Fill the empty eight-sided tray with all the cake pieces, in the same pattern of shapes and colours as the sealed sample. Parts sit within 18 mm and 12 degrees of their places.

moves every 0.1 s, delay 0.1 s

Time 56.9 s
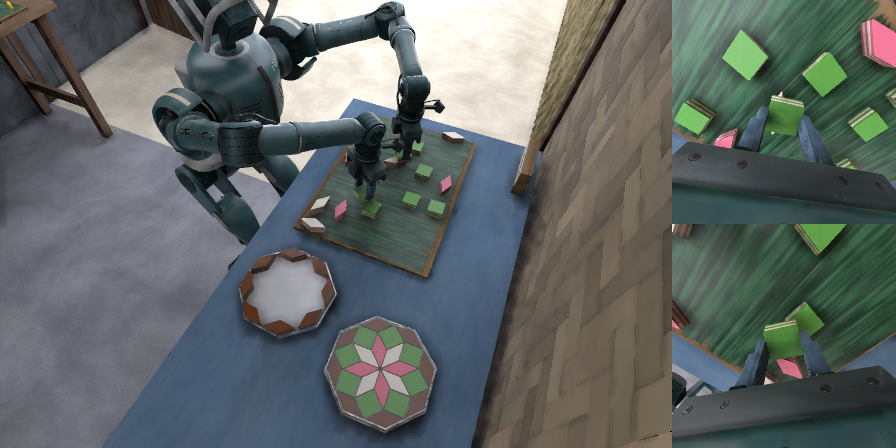C553 R516709432497600502551503414041e451635401 L545708469500600503506503400041e537648546

R497499470499525500500 L445500469500512500500
R497500471500526500500 L444500467500511500500
R497500472500526500500 L445500465499511500500
R496500474500525500500 L445500465499512501500
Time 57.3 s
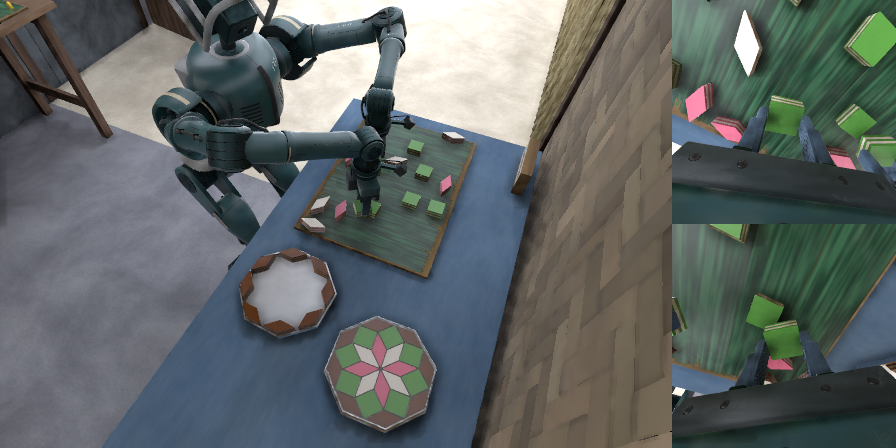C553 R514709420498600502516503401041e447634397 L522708455500600503489503401041e535645532

R497500476500525500500 L447500465500512501500
R497500479500524500500 L453499469500511500500
R498500484499521500500 L464500476500510500500
R499500490499514500500 L478500485499507500500
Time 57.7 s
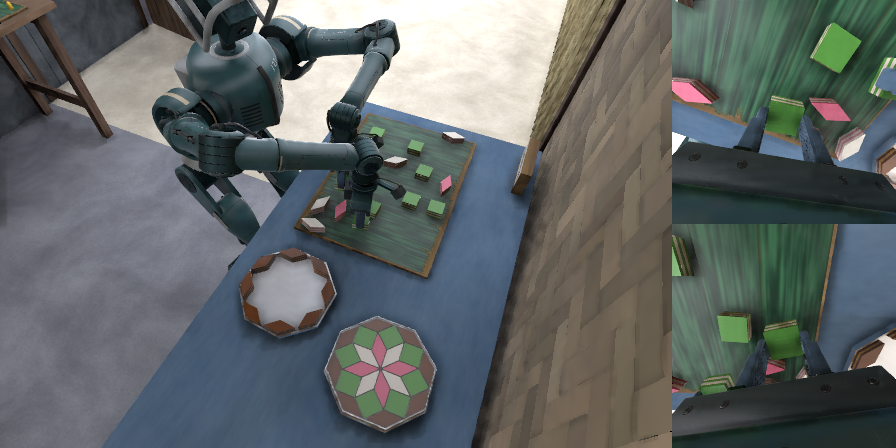C553 R513709410499600503480503402041e443634394 L501708441501600503473503404041e529645514

R500500496500507500500 L491500494
R500500499
hold
L500500500
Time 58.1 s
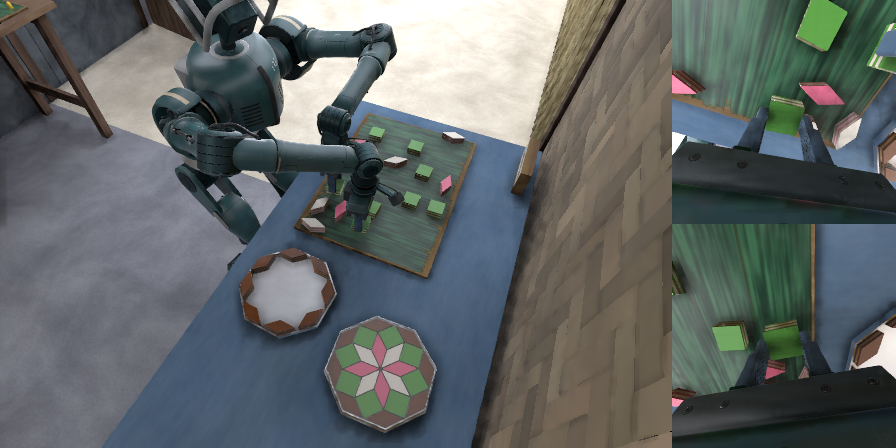C553 R513709409499600503471502404041e443634394 L497708439501600502469502405041e526645509

B500498499
B501495497
B502489494
B503483492
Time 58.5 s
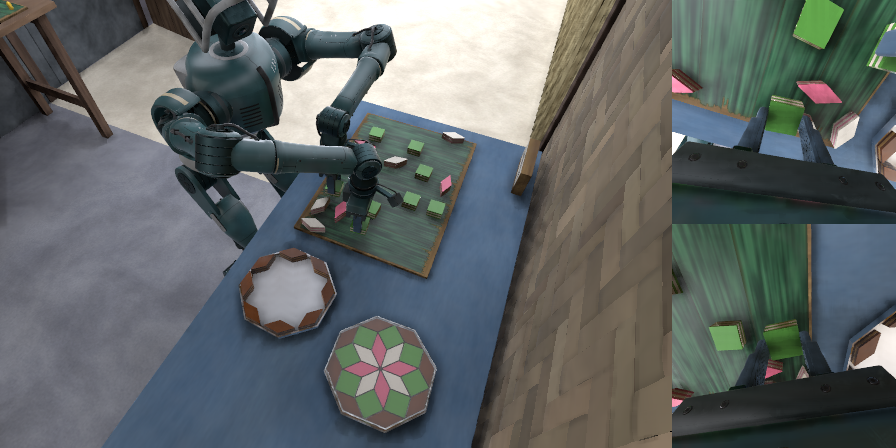C553 R512709407499600503471502404041e442634393 L496708437501600502468502405041e526645508

B504478489
B505474487
B505470484
B506466483
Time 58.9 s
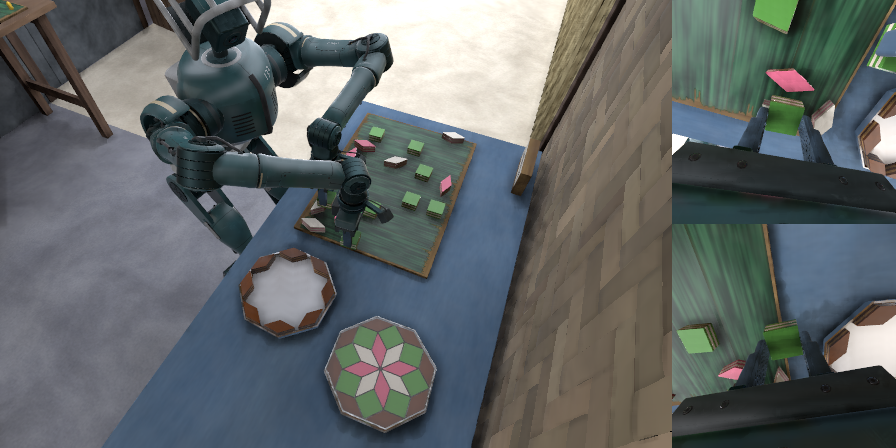C553 R505709395499600503468502405041e435634384 L490708426501600502465502406041e522645497

B506464482
B507462481
B506462481
B506463481
